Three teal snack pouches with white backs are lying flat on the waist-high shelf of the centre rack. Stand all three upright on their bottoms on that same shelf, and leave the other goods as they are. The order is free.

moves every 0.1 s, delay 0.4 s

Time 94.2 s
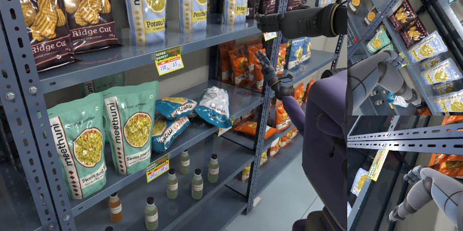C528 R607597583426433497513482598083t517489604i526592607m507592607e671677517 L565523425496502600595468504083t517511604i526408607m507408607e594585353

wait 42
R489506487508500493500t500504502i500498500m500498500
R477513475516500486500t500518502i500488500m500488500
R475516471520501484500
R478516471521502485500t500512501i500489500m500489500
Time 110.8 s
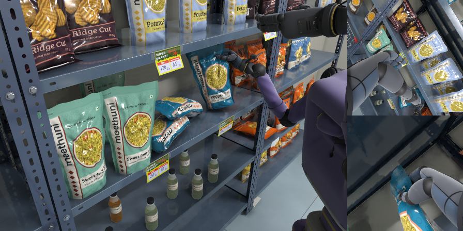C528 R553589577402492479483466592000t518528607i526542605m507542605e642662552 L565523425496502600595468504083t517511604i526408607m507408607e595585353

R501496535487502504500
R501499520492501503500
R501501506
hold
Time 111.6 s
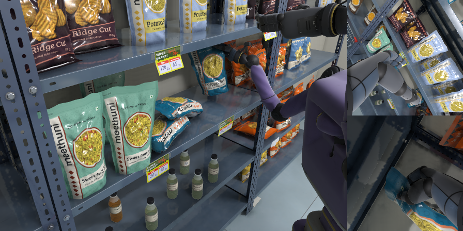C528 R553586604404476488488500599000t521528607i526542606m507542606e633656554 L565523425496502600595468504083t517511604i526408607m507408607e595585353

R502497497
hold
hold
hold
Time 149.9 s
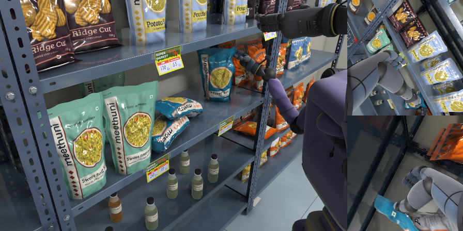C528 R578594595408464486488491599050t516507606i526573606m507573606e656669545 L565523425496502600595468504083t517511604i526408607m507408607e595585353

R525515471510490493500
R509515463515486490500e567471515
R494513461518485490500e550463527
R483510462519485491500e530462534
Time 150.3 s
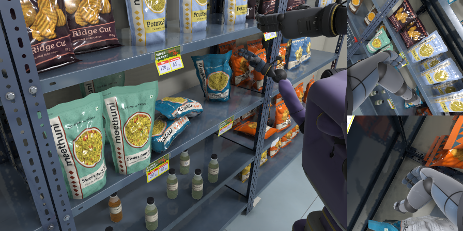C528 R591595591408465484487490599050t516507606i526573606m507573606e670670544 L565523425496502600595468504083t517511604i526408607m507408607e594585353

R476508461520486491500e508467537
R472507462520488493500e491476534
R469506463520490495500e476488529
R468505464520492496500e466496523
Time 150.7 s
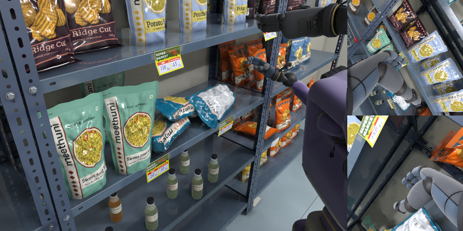C528 R596602576409484462467473590050t517507606i526573606m507573606e698659548 L566523425496502600595468504083t517511604i526408607m507408607e594585353

R467504465519495496500e460502518
R467504464518496497500e455505513
R467504465517498499500e452508507
R466504466516499500500e451509501
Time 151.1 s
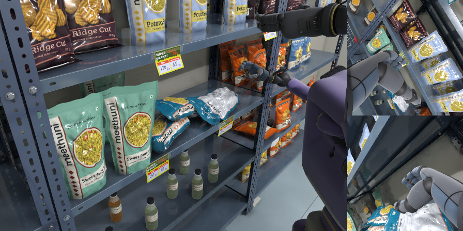C528 R583606559417508444448453571050t516507606i526573606m507573606e696649563 L565523425496502600595468504083t517511604i526408607m507408607e594585353

R465504466516501500500
R465504466516503500500
R466504466515505501500
R466504466514507502500
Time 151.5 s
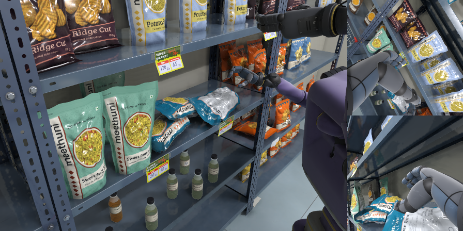C528 R568609544422527444441439553050t516507606i526573606m507573606e678651568 L565523425496502600595468504083t517511604i526408607m507408607e594585353

R465504465514509502500
R464504465514511502500
R464504465513513502500
R465504466512515501500e461510444
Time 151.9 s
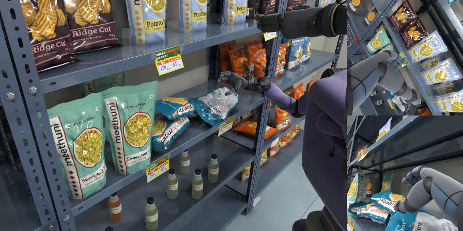C528 R551612530420539455443428540050t516507606i526573606m507573606e656657563 L565523425496502600595468504083t517511604i526408607m507408607e595585353

R465504466511517501500e464505441
R464505466510520501500e465496447
R463506466509522500500e463485456
R467504469509522500500e463478466
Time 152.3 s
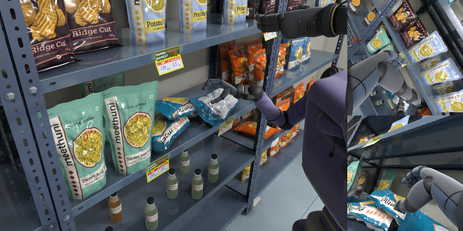C528 R535615516413544477450420533050t516507606i526573606m507573606e635664544 L565523425496502600595468504083t517511604i526408607m507408607e595585353

R481501481506514500500e476483480
Re491493493
R502499502500501500500
R502499502
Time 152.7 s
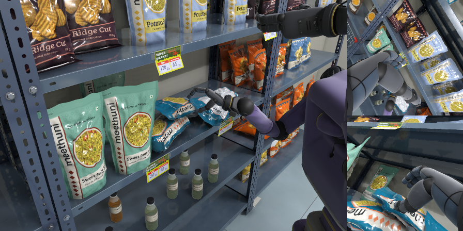C528 R518619501412547509459415533050t517507606i526573606m507573606e620662521 L565523424496502600595468504083t517511604i526408607m507408607e595585353

hold
hold
hold
R501498502
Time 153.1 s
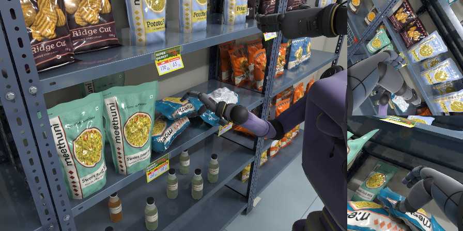C528 R513620497414546523463414534050t516507606i526573606m507573606e614658516 L565523424496502600595468504083t517511604i526408607m507408607e595585353

hold
R501498502
hold
hold
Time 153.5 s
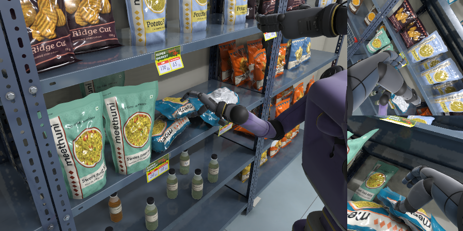C528 R513620497414546523463414534050t517507606i526573606m507573606e614658516 L565523424496502600595468504083t517511604i526408607m507408607e595585353

hold
R519507508504501502500t500502500i500499500e509504523
R536514516509502503500t501508500i500494500m500497500e525515532
R542517521510503502500t500505500i500495500m500495500
R542516520508503499500t500508499i500494499m500497499
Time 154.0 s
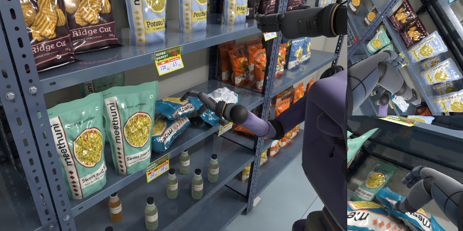C528 R513620497414546523463414534050t516507606i526573606m507573606e614658516 L565523424496502600595468504083t517511604i526408607m507408607e595585353

R541516520506502496500t501517497i500487497m500493499
R541516520504502494500t500503500i500497500m500498500
R541516520502501492500t500495501i500501501m500501501e533506525
R541515521500500491500e532503526
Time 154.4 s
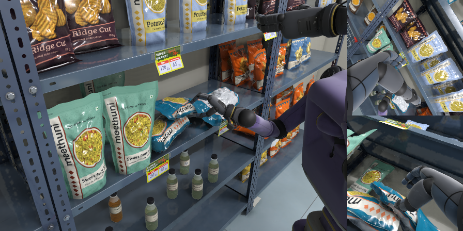C528 R525624503414541530466410526042t517512606i526570607m507570607e623663526 L565523425496502600595468504083t517511604i526408607m507408607e595585353

R540514521498500490500t500494500e533501524
R537513519497500490500e531498522
R524508512498500493500e519497514
hold
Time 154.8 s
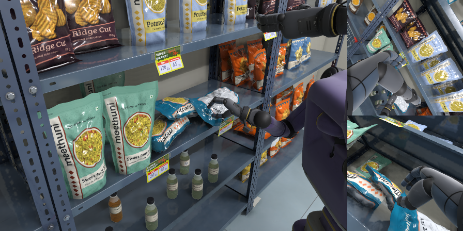C528 R543632512418546534459411520031t517519605i526565606m507565606e638668537 L565523424496502600595468504083t517511604i526408607m507408607e595585353

hold
hold
hold
hold
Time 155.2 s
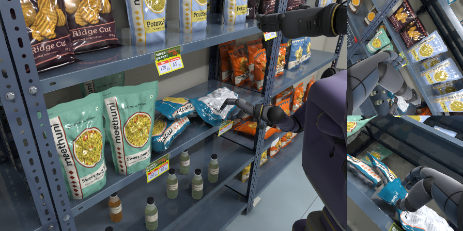C528 R557637519425557532447418523039t517513605i526567607m507567607e651668546 L566523425496502600595468504083t517511604i526408607m507408607e595585353

hold
R501499499
hold
hold
hold
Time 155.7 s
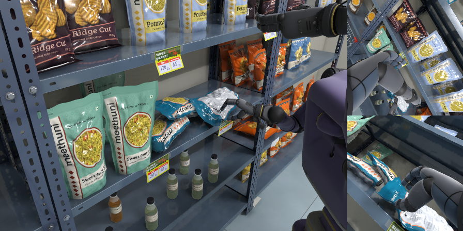C528 R557638519425558532447418523039t517513605i526567607m507567607e651668546 L565523425496502600595468504083t517511604i526408607m507408607e594585353

R496511508
R490521516
R485520516
R482513511
R480507508
R482502508
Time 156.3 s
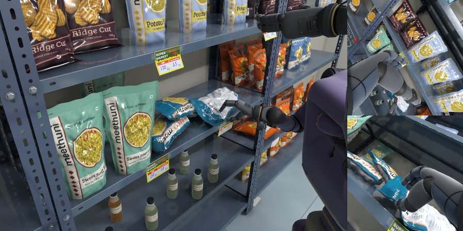C528 R556641521425558532447418523039t517513605i526567607m507567607e652668547 L565523424496502600595468504083t517511604i526408607m507408607e595585353

R489499505
hold
hold
hold
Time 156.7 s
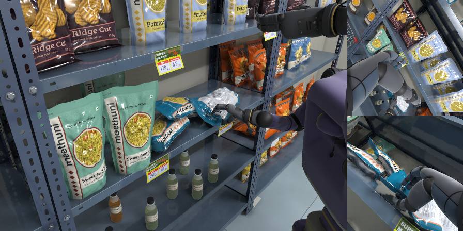C528 R548647526425557533447418523039t517513605i526567607m507567607e652667549 L565523425496502600595468504083t517511604i526408607m507408607e595585353

hold
R501499500
Rt500505500i500495500m500495500
R501500500
Rt500505500i500495500m500495500
R501500500t500504500i500494500m500494500
R501500500t500504500i500495500m500495500
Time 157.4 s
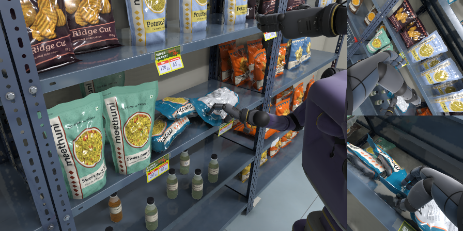C528 R546647527425558532447418523039t517513605i526567607m507567607e650666549 L565523425496502600595468504083t517511604i526408607m507408607e595585353

R501500500i500494500m500494500
Rt500504500i500494500m500494500
R501500500t500504500i500494500m500494500
Rt500504500i500494500m500494500
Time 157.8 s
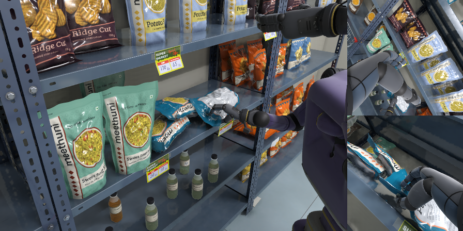C528 R546647527425558532447418523029t517518605i526562607m507562607e650666549 L565523425496502600595468504083t517511604i526408607m507408607e595585353

Rt500504500i500494500m500494500
Rt500505500i500494500m500494500
Rt500505500i500494500m500494500
Rt500506500i500493499m500493499
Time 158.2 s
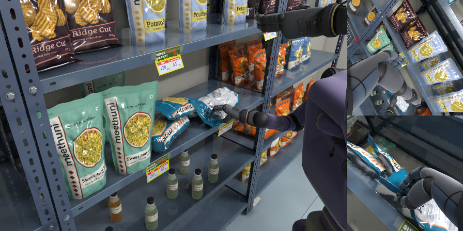C528 R546648527425557532447418523018t517521606i526555607m507555607e651666548 L565523425496502600595468504083t517511604i526408607m507408607e594585353

Rt500506500i500493499m500493499
Rt500507500i500493499m500493499
Rt500508499i500494499m500494499
Rt501510497i500493497m500495498
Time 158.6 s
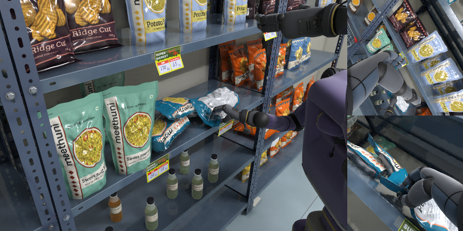C528 R546648527425558532447418523009t517525606i526549607m507549607e651666548 L565523425496502600595468504083t517511604i526408607m507408607e594585353

Rt502522492i500486492m500491495
Rt504530487i500480488m500487493
Rt504531486i500479487m500487493
Rt505532486
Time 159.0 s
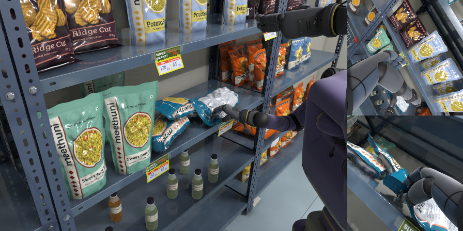C528 R546648527425557532447418523002t516527607i526545608m507545608e651666548 L565523425496502600595468504083t517511604i526408607m507408607e594585353

Ri500482489
Rt505534485
hold
hold
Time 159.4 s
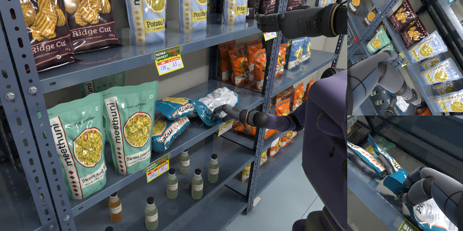C528 R546648527425557532447418523000t515526607i526542606m507542606e651666548 L565523425496502600595468504083t517511604i526408607m507408607e594585353

hold
Rt506535485
hold
hold
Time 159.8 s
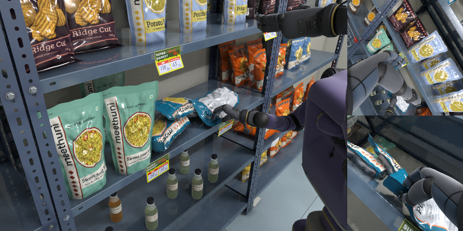C528 R546648527425557533447418523000t515525607i526540606m507541606e651666548 L565523425496502600595468504083t517511604i526408607m507408607e594585353

hold
R501499500
hold
hold
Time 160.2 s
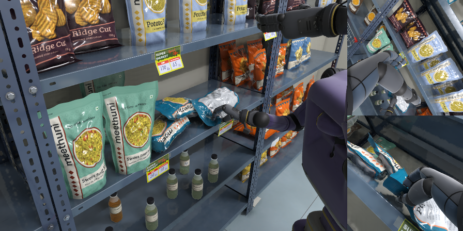C528 R546648527425557533447418523000t514524607i526540605m507540605e651666548 L565523425496502600595468504083t517511604i526408607m507408607e594585353

hold
hold
R501499500
hold
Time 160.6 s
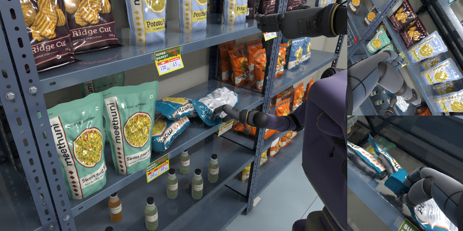C528 R546648527425557532447418523001t513524607i526540606m507540606e651666548 L565523425496502600595468504083t517511604i526408607m507408607e594585353

hold
hold
hold
hold
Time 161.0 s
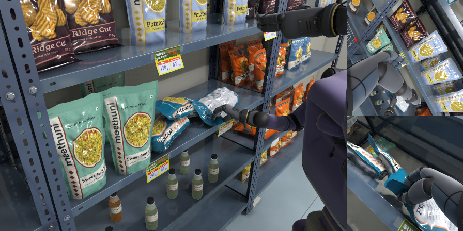C528 R546648527425557533447418523000t518526607i526539605m507539605e651666548 L565523425496502600595468504083t517511604i526408607m507408607e595585353

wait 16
R500498500
R501494500498500502500e497498503
R501487502495500503500e497498503
R501481503493499505500e496499501
R501475504491500507500e495499499
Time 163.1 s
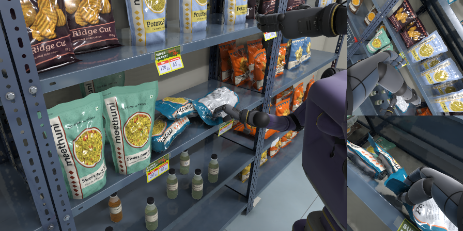C528 R546648527425557533447418523000t518526607i526539605m507539605e651666548 L565523425496502600595468504083t517511604i526408607m507408607e595585353

R502468508489500508500
R502463510487500509500
R502461512486500511500
R502462514486500511500
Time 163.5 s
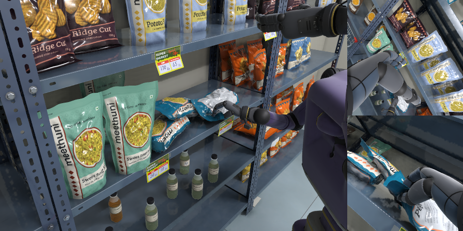C528 R546642528422555528452417529000t517526607i526540605m507540605e650666549 L565523425496502600595468504083t517511604i526408607m507408607e594585353

R502463516486500511500e490497501
R502463518485500511500e489496501
R502465520485500511500e489497500
R503467520486500511500e490497499
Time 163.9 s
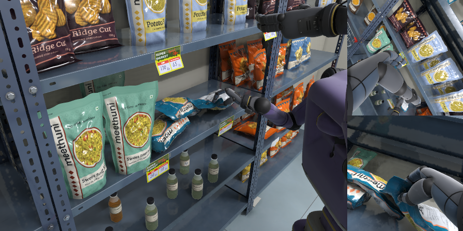C528 R546627532414548518464418545000t516526607i526540606m507540606e647665549 L565523425496502600595468504083t517511604i526408607m507408607e595585353

R503469522486500510500e490497499
R503469524486500511500e489497499
R504471525486501511500m500490495e490497498
R503473526486501511500e490497498
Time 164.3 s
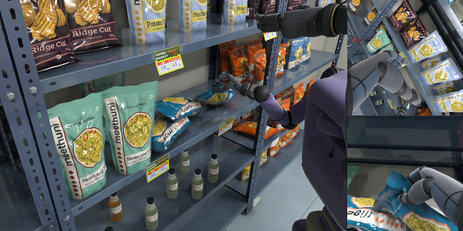C528 R546612541407536508476426563000t515526607i526540606m507540606e643664549 L565523425496502600595468504083t517511604i526408607m507408607e595585353

R503475528486500511500i500481488
R503477530486500511500t509534486
R503479531486500511500
R503480532486500511500
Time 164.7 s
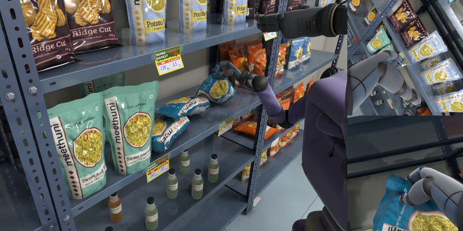C528 R547600551403522503488438577000t511526606i526542607m507542607e639663549 L565523425496502600595468504083t517511604i526408607m507408607e595585353

R503482534486501511500e490496499
R502485534486501510500e490495499
R502489536486500510500e490496498
R502491537486500511500e490496498
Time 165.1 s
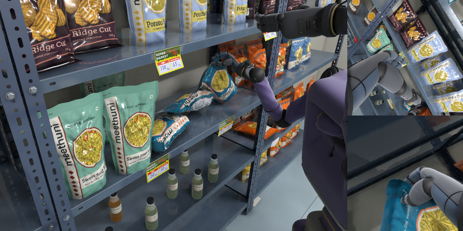C528 R547591565400506499496455589000t506527606i526542607m507542607e636661548 L565523425496502600595468504083t517511604i526408607m507408607e595585353

R502492537486500510500t509537485e489495499
R503492536487501510500e489494500
R503495532489501508500e491495500
R502496526491500507500e492495500
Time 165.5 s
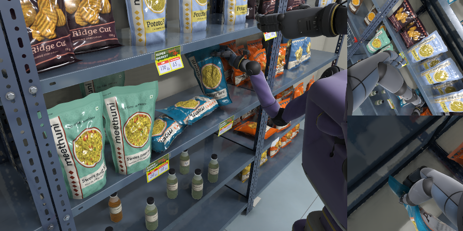C528 R548586581401490500502475597000t513524607i526539606m507539606e632659548 L565523425496502600595468504083t517511604i526408607m507408607e595585353

R502496519493500505500
R502497513495500504500
R502498506
R501498501
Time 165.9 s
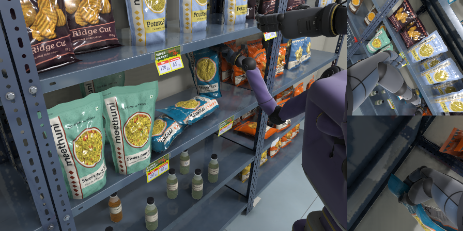C528 R549584596403477503505493600000t511525607i526540606m507540607e628657549 L565523425496502600595468504083t517511604i526408607m507408607e595585353

hold
hold
hold
hold
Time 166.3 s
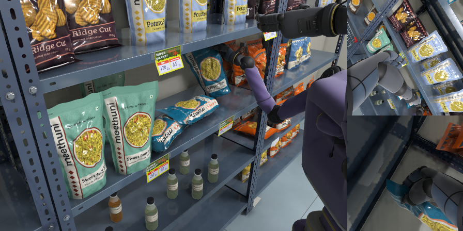C528 R549584601404472505505500600000t507526606i526541607m507541607e626656549 L565523425496502600595468504083t517511604i526408607m507408607e595585353

R502496498
hold
hold
R501497498
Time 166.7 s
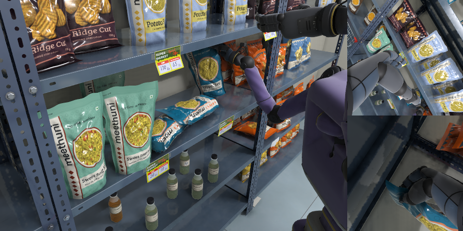C528 R549584601404473505505500600000t514527607i526541607m507541607e626656549 L565523425496502600595468504083t517511604i526408607m507408607e595585353

hold
hold
hold
hold
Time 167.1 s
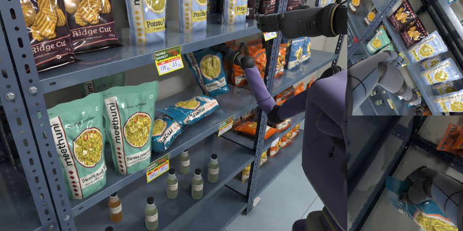C528 R549583601404473505505500600000t514527607i526542607m507542607e626656549 L565523425496502600595468504083t517511604i526408607m507408607e594585353

R502497499
hold
hold
hold
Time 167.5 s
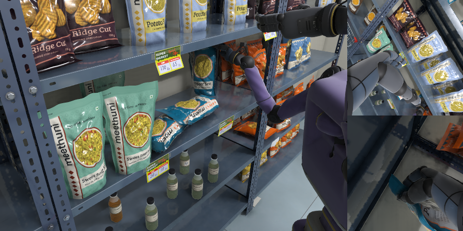C528 R549583601404473505505500600000t519527607i526541607m507541607e626656549 L565523425496502600595468504083t517511604i526408607m507408607e594585353

hold
hold
hold
hold
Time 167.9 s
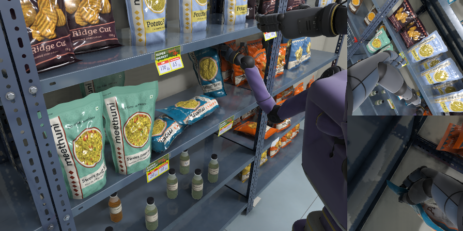C528 R549583601404473505505500600000t514527607i526541607m507541607e626656549 L565523425496502600595468504083t517511604i526408607m507408607e595585353

hold
R501498499499500500500
hold
hold
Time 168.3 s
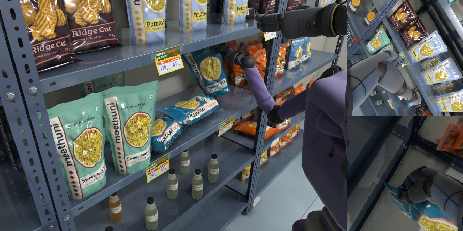C528 R549583601404473505505499600000t517529607i526541607m507541607e626656549 L565523425496502600595468504083t517511604i526408607m507408607e595585353

R502497499
hold
hold
hold
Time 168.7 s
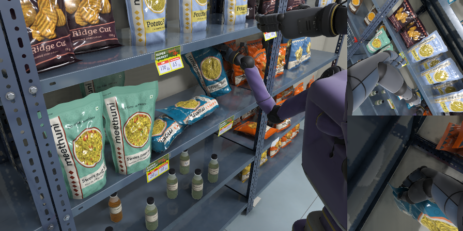C528 R549583601404473505505500600000t518529607i526540606m507540606e626656549 L565523425496502600595468504083t517511604i526408607m507408607e594585353

hold
hold
hold
hold
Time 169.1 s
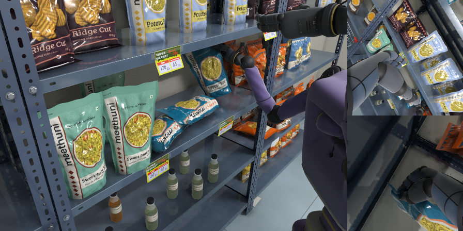C528 R549583601404473505505500600000t517529607i526540606m507540606e626656549 L565523425496502600595468504083t517511604i526408607m507408607e594585353

hold
hold
hold
hold
